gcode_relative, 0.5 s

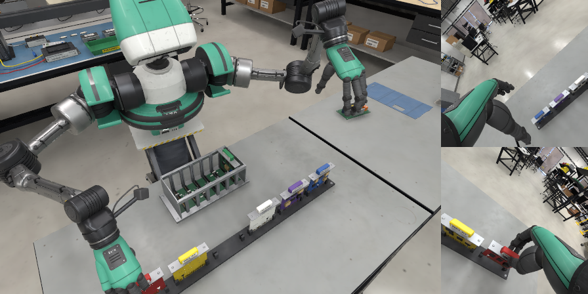R 605 -247 137, 0 0 -100, 99 16 0, 9, tips 15 34 124, 24 58 125, 6 59 125, -10 42 56, -22 41 51. L 480 360 366, 0 0 -100, -100 0 0, 96, tips 15 12 123, 21 -106 124, 4 -106 125, -13 -107 122, -28 -104 102. Camera 911 -172 773, -67 31 -68, 43 90 -2

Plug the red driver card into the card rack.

T1 G91 G1 X-2.0 Y0.6 Z25.2 A0.0 B0.0 C0.0 S0.0
